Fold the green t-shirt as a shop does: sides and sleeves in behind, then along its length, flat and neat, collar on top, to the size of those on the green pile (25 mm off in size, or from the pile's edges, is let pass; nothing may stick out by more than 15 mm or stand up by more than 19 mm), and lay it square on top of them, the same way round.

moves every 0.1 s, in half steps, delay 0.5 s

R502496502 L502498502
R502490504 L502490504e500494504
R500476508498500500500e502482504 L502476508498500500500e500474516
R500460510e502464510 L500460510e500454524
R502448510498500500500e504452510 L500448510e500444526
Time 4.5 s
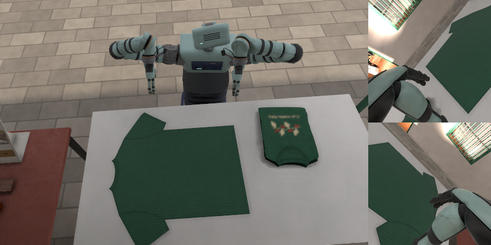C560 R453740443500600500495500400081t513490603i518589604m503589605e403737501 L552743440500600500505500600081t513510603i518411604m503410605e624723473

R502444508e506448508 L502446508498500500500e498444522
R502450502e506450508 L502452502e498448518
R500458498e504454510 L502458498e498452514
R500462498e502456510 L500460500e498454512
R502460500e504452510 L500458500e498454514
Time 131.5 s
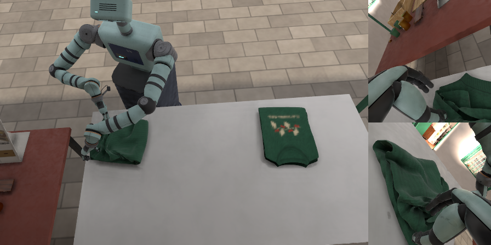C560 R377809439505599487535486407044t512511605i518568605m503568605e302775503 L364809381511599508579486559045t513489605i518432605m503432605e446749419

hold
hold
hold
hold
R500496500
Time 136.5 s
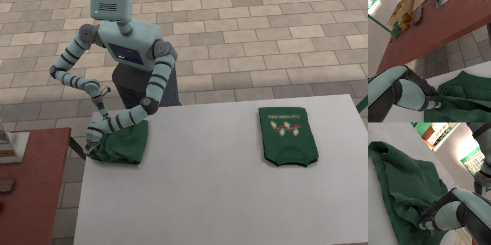C560 R378807436505599486535486407000t512532606i519544606m501544606e304775500 L367807383511599508580486559001t513470606i519457606m505457607e449748418

R506486502502486500500 L506482498500506502500
R512472504504474500500 L510468496500512504500
R516460504504470502500 L516458494500514504500
R520454502504470502500 L522452494498516502500e522478494
R524450502504470502500 L526450496498518502500
R526448504502468502500 L528448494498516504500
R530448502502468502500 L532448494498516504500
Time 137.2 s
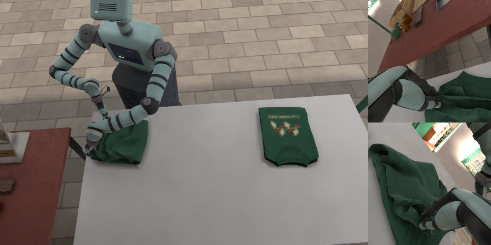C560 R378805436505599487539486409000t512532606i519544606m501544606e303773499 L367805382511599507581487557001t513470606i519457606m505457607e450747418

R532448502504470502500 L536448493500516502500
R536448501504470502500 L540448491500516502500
R538448501502470502500 L540448493500516504500
R540448503502470502500 L544448493500516504500
R542448503502470504500 L548448493498516506500
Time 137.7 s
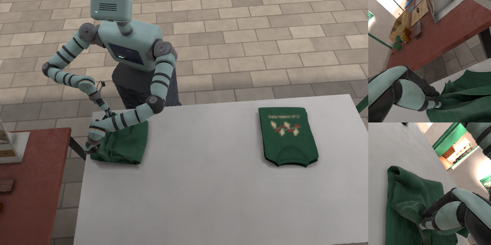C560 R384793436506599492564490424000t512532606i519544606m501544606e302761492 L373793380509600504589490545001t514470606i519457606m505457607e458742416

R546448501502470506500 L550448493498516508500
R550448501502470508500 L552448493500518506500
R552450501502470508500 L554450493500518506500
R552452501502470506500 L556452493498516508500
R554452503502470506500 L558452493498516508500
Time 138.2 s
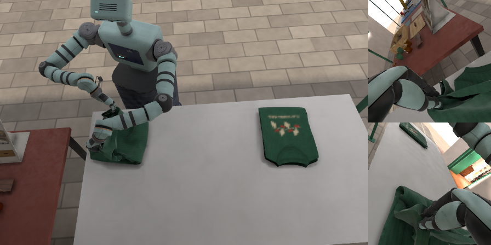C560 R393780436505600496583494445000t513532606i519544606m501544606e307749482 L383780377506600502595493531001t514470606i519457606m505457607e468738415

R556452503500470506500 L560452493500516506500
R558454503500470506500 L562454491500516506500
R558456503502472506500m503490495 L564456493500516508500
R560458501502478506500 L566458495500512506500
R562458501500486506500 L566458497500506504500
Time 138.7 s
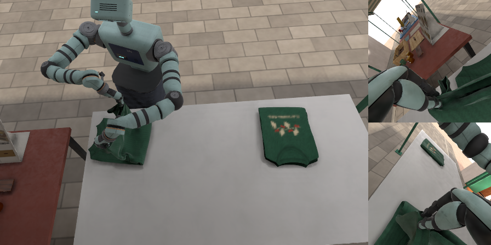C560 R407767436499600500596501471000t514532606i519544606m501544606e320738471 L397767374499600500599501515001t514470606i519457606m505457607e481735416

R560460501498494504500 L566460497500502504500e534482514
R560464501498500504500 L568464499500500504500e534482514
R562468501 L566468501500500504500e534488518
R558472501498500502500 L564472499
R536482501 L540482501
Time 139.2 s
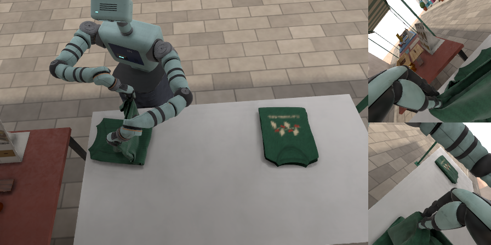C560 R423755435492600501600508497000t514532606i519544606m501543606e339728462 L415755371492600500600508501001t514470606i519457606m505457607e491732419

L510492502500500500500
hold
R494498502500502500500
L498496504
hold
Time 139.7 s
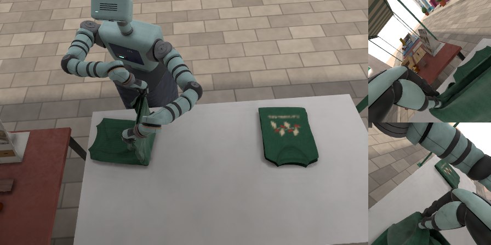C560 R440746435488599500599512500000t514532606i519544606m501543606e358718461 L433746370488599500599512500001t514470606i519457606m505457607e502728424

hold
hold
R496496504 L496496504
R494496504 L494496504
hold
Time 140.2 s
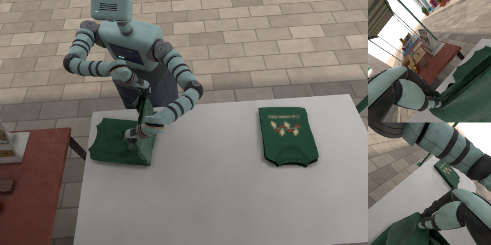C560 R441746434488599500599512500000t514532606i519544606m501543606e360718461 L435746370488599500599512500001t514470606i519457606m505457607e502728424

hold
hold
hold
hold
hold
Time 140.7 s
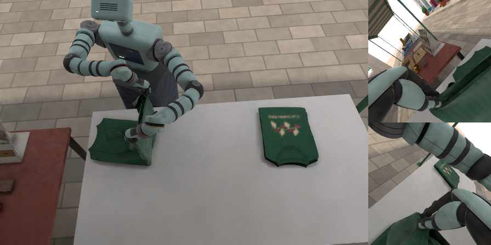C560 R441746435488599500599512499000t514532606i519544606m501543606e359717461 L435746370488599500599512500001t514470606i519457606m505457607e502728424

hold
hold
hold
hold
hold
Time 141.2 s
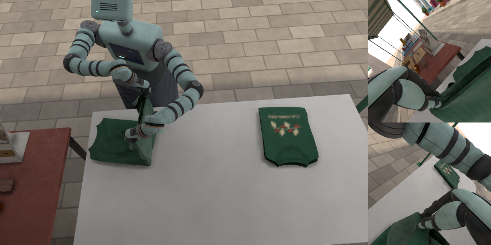C560 R441746435488599500599512499000t514532606i519544606m501543606e359717461 L435746370488599500599512500001t514470606i519457606m505457607e502728424

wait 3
R496496504 L498496504
R494496504 L494496504 B500501500
R494498504 L492496504 B499503500
R492498504 L492498504 B499504501
R492498506 L492498506 B499504501
R488496506 L486496506 B499505501
R484496506 L482496504500502500500 B499506501
R482496504 L480496504 B499507502
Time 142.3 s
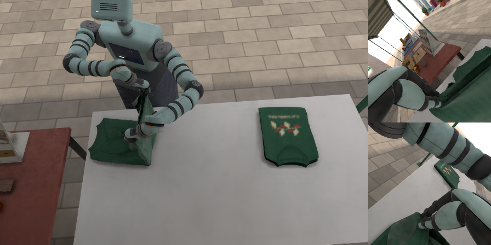C560 R441745435488599500599512499000t514532606i519544606m501543606e359717461 L434745370488599500599512500001t514470606i519457606m505457607e502728424

R480498504 L480496506 B498507502
R480498506 L478496506 B498508502
R478496508500502500500 L476496508 B498509502
R476496506 L474496506 B498510502
R474498504 L472496506500502500500 B498511502
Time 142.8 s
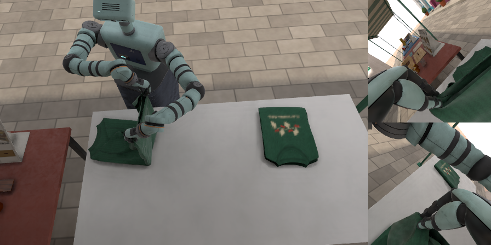C560 R441745435488599500599512500000t514532606i519544606m501543606e359718460 L434746370488599500599512500001t514470606i519457606m505457607e504728423

R472498506 L470496506 B498512503
R472496506500502502500 L470498506 B498512503
R470496508 L468496506498502500500 B497513503
R468496508 L464496509 B497514503
R468496508 L464496511 B497514503
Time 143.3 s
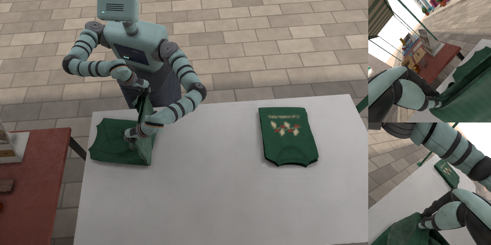C560 R441745435488599500599512500000t514532606i519544606m501543606e358718460 L434746370488599500599512500001t514470606i519457606m505457607e506728421

R466496508502502500500 L464496509 B497514503
R464498507 L462496507500502500500 B497515503
R464498507500502500500 L460496509 B497515503
R464496509 L460496509 B497515504
R462496509 L460496509500502502500 B497516504
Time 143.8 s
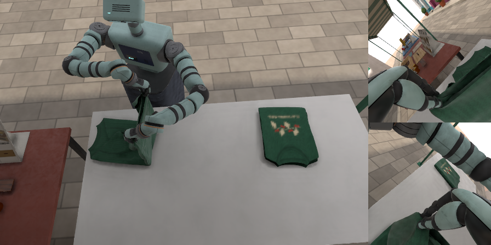C560 R441746435487599499599513500000t514532606i519544606m501543606e359719459 L434746370488599500599512500001t514470606i519457606m505457607e509728418

R462496509500502500500 L460496509 B497517504
R464498509 L458496509 B496517504
R462498509 L458496509498502500500 B496516503
R460496509 L458496511 B497516503
R458496509502502500500 L456496511 B497517504
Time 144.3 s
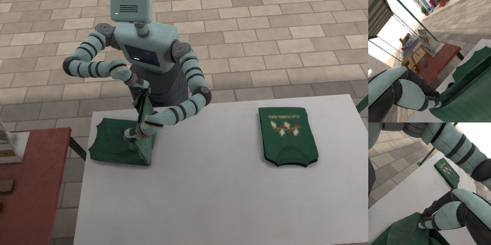C560 R441746435488599500599512499000t514532606i519544606m501543606e359720459 L434746370488599500599512500001t514470606i519457606m505457607e512728416

R460498507 L456498509500502500500 B496517504
R464498509500502500500 L458498507 B496517504
R464496511 L460496509e464492497 B497516504
R462496509 L460496511500502500500 B497516503
R460496507500502502500 L458496509 B497516503
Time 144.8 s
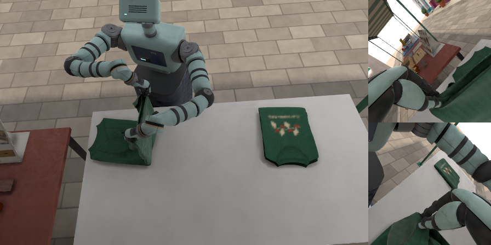C560 R441745435488599499599512500000t514532606i519544606m501543606e360721460 L434745370488599500599512499001t514470606i519457606m505457607e514728414

R462496507 L460496509 B497516504
R466498508 L462496509 B497516504
R468498508 L462496509498502502500 B497516503
R468496506500502500500 L464496509 B497515503
R466498506 L464496509 B497514503
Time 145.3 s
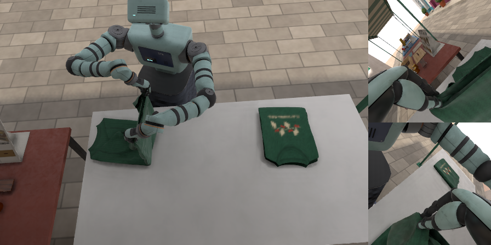C560 R441746435488599500599512500000t514532606i519544606m501543606e361722462 L434746370488599501599512499001t514470606i519457606m505457607e516727412

R466498508 L464496509500502500500 B497514503
R468496508502502500500 L466498508 B497513503
R472496506 L470498506 B497512503
R474498506 L472496506498500500500 B497512503
R476498506 L472496506 B498512503
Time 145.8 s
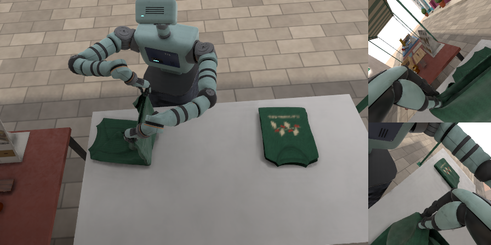C560 R442745435488599499599512499000t514532606i519544606m501543606e363723464 L434745370487599500599513499001t514470606i519457606m505457607e517726412

R478496506500502502500 L474496508498502500500 B498511502
R478498504 L478498506 B498510502
R480498506 L478498506 B498509502
R480496506 L480496506 B498508502
R482496504 L482496506 B498508502
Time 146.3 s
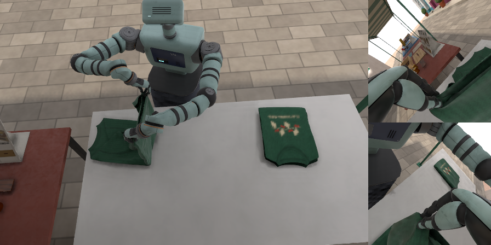C560 R441746435488599500599512499000t514532606i519544606m501543606e365723467 L434746370488599500599512499001t514470606i519457606m505457607e516725413

R486496504 L484496506 B499507502
R490496504500502500500 L488496504 B499506501
R490498504 L490498504500502500500 B499505501
R492498504 L492498506 B499504501
R494498504 L494496506 B499503501
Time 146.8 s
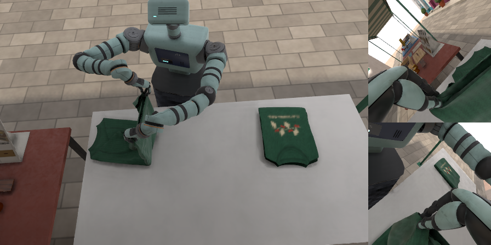C560 R441746435487599500599513499000t514532606i519544606m501543606e367724470 L434746370488599500599512499001t514470606i519457606m505457607e516725414

hold
R498496502 L500496504 B500501500
hold
hold
hold
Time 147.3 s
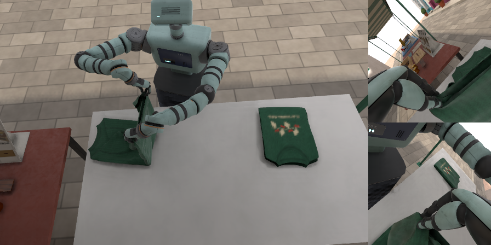C560 R442746435487599500599513499000t514532606i519544606m501543606e368724471 L434746370488599500599512499001t514470606i519457606m505457607e515724415

hold
hold
hold
R526496498502502502500 L528496500502502502500
R550496493502504502500 L552496495502504504500
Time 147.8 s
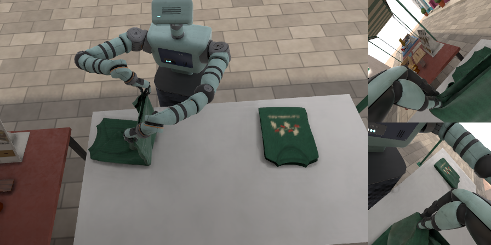C560 R441745435487599500599513499000t514532606i519544606m501543606e368724472 L434746370488599500599512499001t514470606i519457606m505457607e514724416

R568502491500504502500 L570504493502504504500
R574514493500504502500 L576514493500504502500
R574522495500504500500 L574522495500506500500
R572528495498506500500 L570528495500506500500
R570530495498506500500 L568530495500504500500
R568532495498504498500 L568534495500504500500
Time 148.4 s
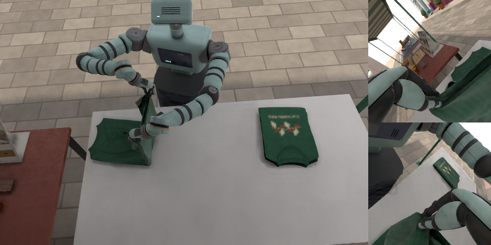C560 R448746434486599502599514497000t514532606i519544606m501543606e372723468 L441745369486599501599514497001t514470606i519457606m505457607e520725414

R568536495498504498500 L568536495500506500500
R568540495498506500500 L566538495502506500500e544524505
R566540497 L564540497500506500500e542522505
R564540497498504500500 L562542497500506500500
R560542497498506498500 L560542497
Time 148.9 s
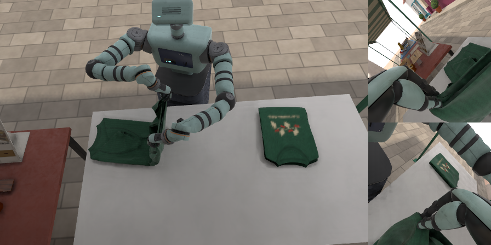C560 R468753431485599502599515493000t514532606i519544606m501543606e385724457 L460753367486599501599514493001t514470606i519457606m505457607e538733411

R558544495 L558542495500502500500
R556546495 L554544495
R552546497500500500500 L552546497500502500500
R550546499 L550544497
R548546499 L548544497
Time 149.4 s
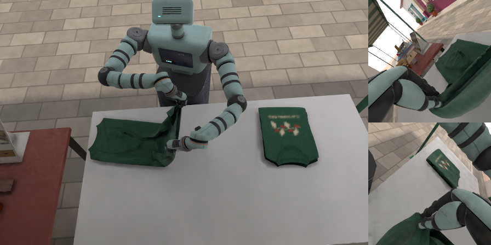C560 R486765429484599502598516489000t514532606i519544606m501543606e399729449 L478765365485599502598515488001t514470606i519457606m505457607e552740412

R544548497 L544546497
R538544497 L538544499500500500500
R522526502 L522526502
L506504502
R498498502
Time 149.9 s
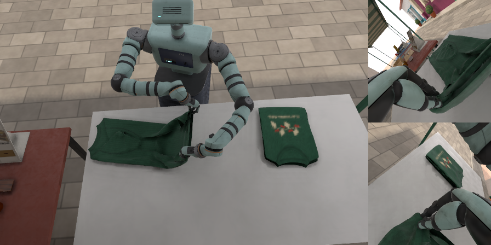C560 R501778427484599503598516488000t514532606i519544606m501543606e413736445 L493778363484599502598516487001t514470606i519457606m505457607e562748416

R498496502
hold
hold
hold
B499502502
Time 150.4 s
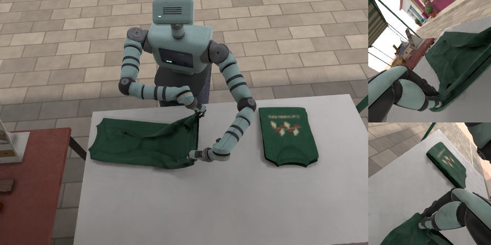C560 R508786426484599502598516488000t514532606i519544606m501543606e421742444 L500786362484599502598516487001t514470606i519457606m505457607e566752418

B494511509
B487524520
B480535529
B476541535
L512496506 B477542535
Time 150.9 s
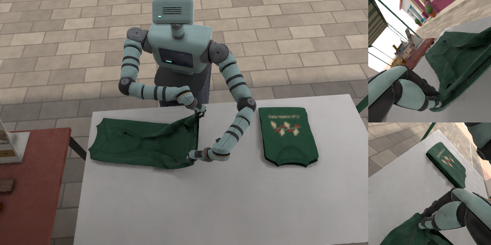C560 R508786426485599502598516488000t514532606i519544606m501543606e421742444 L500786362484599502598516487001t514470606i519457606m505457607e566752418

B480536530
B487524521
hold
hold
hold
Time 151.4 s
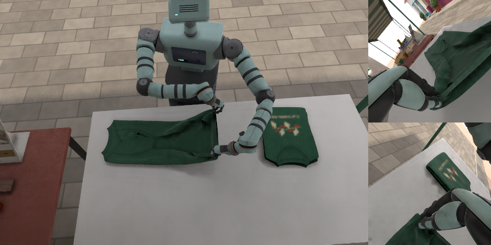C560 R536786434484599500599516497000t514532606i519544606m501543606e444742443 L534786369484599500599516497001t514470606i519457606m505457607e590752429

hold
R512498508498500502500
hold
hold
hold
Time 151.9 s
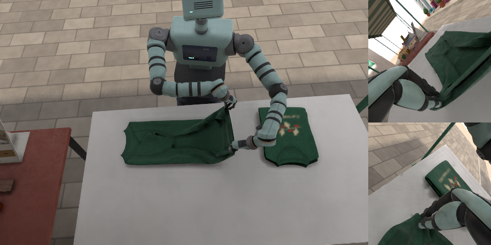C560 R547786437485599500599515502000t514532606i519544606m501543606e459742443 L549786373485599500599515501001t514470606i519457606m505457607e607752437

hold
hold
hold
R516516504500500502500 L516516504500500502500
R530536504500500504500 L530536504500500504500
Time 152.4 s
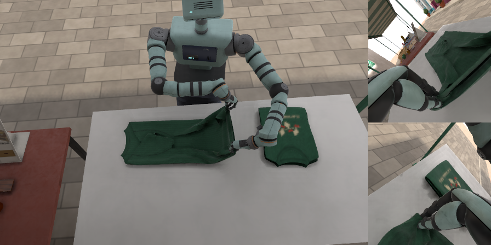C560 R549786438484599499599516502000t514532606i519544606m501543606e460742443 L550786373484599500599516502001t514470606i519457606m505457607e607752438

R534546506500500506500 L534544504500500506500
R532546504498500506500 L532546504498500506500
R528548504498500504500 L528546504498500506500
R524548506498500504500 L524546506500500504500
R520548506498500504500e536516513 L520548506500500504500
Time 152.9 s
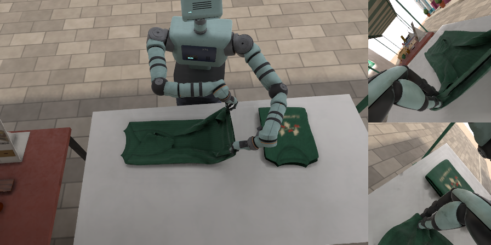C560 R551789438483599500599517502000t514532606i519544606m501543606e462743443 L552789373483599500599517502001t514470606i519457606m505457607e608753438

R516546504500500504500e534504512 L516546504498500504500
R514540504500500506500e532496510 L514540504498500504500
R512534504498500506500e532496510 L512534502500500504500
R508526502498500504500e526496510 L508526502500500506500
R504520502498500504500e520498510 L504518504
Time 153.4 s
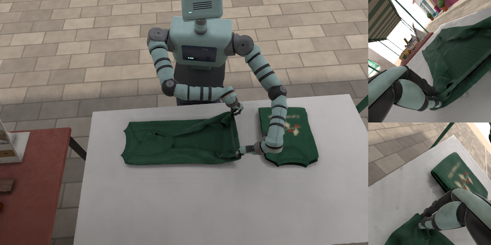C560 R559803438478597500597522502000t514532606i519544606m501543606e473749446 L560803373478597500597522501001t514470606i519457606m505457607e609761441

R500510504e512502506 L500508504500500502500
Re504502502 L498500504
hold
hold
hold
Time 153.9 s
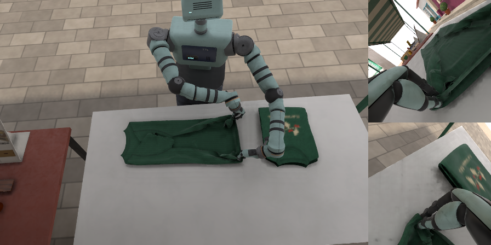C560 R562813438472596499596528502000t514532606i519544606m501543606e481748449 L564813373473596500596527501001t514470606i519457606m505457607e607766442

hold
L500494502
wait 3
R502496502502500492500 L502494504500500492500
R506494502502500484500t501523491i498488495m503496497e486504494 L506492504500500484500t501477491i498512495m499505496
R508494502500500482500t499503498i499505500m502508500 L508492502500498482500t499496497i499492501m498491499
